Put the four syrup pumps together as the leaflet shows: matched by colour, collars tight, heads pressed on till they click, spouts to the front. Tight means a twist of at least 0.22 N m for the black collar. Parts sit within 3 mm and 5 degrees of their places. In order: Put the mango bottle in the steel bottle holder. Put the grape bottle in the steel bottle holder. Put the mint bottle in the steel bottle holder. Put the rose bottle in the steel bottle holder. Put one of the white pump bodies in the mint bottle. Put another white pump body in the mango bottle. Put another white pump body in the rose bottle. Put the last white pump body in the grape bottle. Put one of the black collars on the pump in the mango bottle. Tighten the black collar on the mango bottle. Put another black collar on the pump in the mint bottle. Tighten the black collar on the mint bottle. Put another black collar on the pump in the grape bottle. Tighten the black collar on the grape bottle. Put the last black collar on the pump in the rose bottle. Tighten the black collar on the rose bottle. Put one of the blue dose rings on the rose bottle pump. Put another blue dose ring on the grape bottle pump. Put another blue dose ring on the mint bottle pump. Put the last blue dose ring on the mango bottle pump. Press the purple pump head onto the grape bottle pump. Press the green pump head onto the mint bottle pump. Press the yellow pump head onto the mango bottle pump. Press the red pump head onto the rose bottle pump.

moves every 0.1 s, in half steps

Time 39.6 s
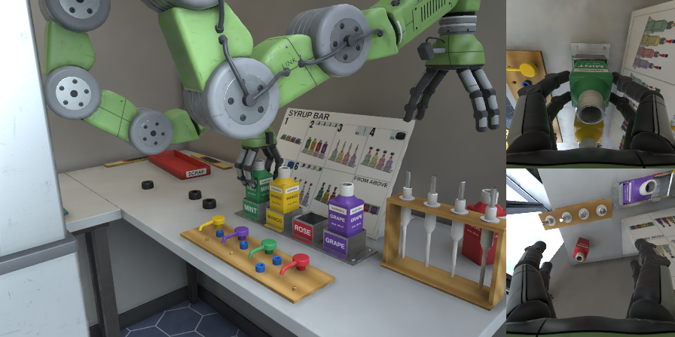C515 R589530436500600500449500586126t518426647i518574647m482574647r482426647e525496403 L503579510500600500577500564055t518536646i518464646m482464646r482536647e440537471

Lt500508500i500492500m500492500r500508500
Lt500509500i500491500m500491500r500509500
hold
hold
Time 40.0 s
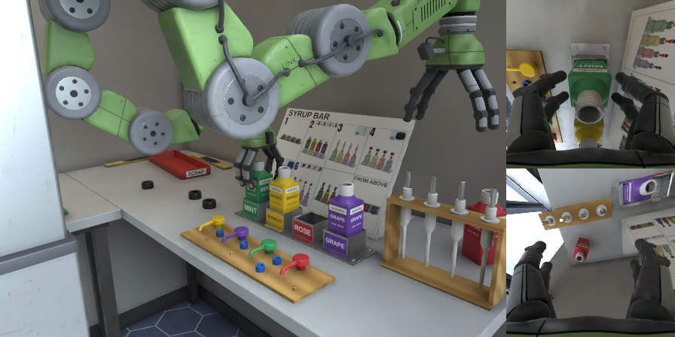C515 R589530436500600500449500586126t518426647i518574647m482574647r482426647e525496403 L503579510500600500577500564072t518544646i518456646m482456646r482544647e439537471

R513510500500484500500t500503500i500498500m500498500r500503500e510496503
R529522502500464500500t500508500i500492500m500492500r500508500
R547536503500446500500t500512500i500488500m500488500r500512500
R559550505501432498500t500511500i500489500m500489500r500511500
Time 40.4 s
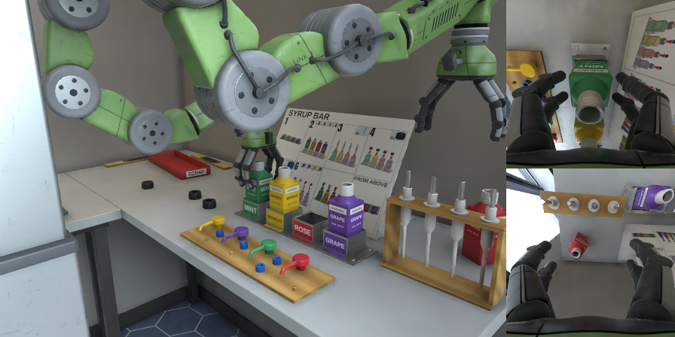C515 R597537437499600499426500567112t518436647i518564647m482564647r482436647e530496405 L503579510500600500577500564073t518545646i518455646m482455646r482544647e439537471

R565556507501422498500t500508500i500489500m500489500r500511500
R565556507501420498500t500506500i500489500m500489500r500511500
R561556505503420497500t500504500i500489500m500489500r500511500
R555554506503422497500t500505500i500496500m500496500r500504500
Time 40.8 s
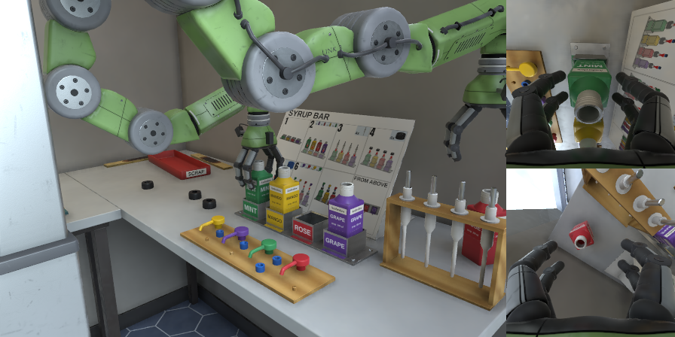C515 R610548438498600499402499521093t518443647i518553647m482553647r482447647e540496407 L503579510500600500577500564073t518545646i518455646m482455646r482544647e439537471

R538546505501434496500t500507500i500496500m500496500r500504500
R520538502501450496500i500501500m500501500r500500499
R506530500501472496500i500487500m500487500r500513500
R500520500t500498500i500499500m500499500r500501500
